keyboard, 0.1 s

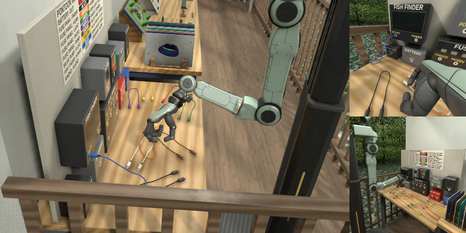R -7 858 1127, 10 88 -47, -99 4 -14, 11, tips 22 35 129, 24 78 130, 8 53 90, -13 48 79. Base. Camera 964, 3 54 84, 100 -6 0

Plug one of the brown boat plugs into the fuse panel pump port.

> d10 f8 w13 q6 j1
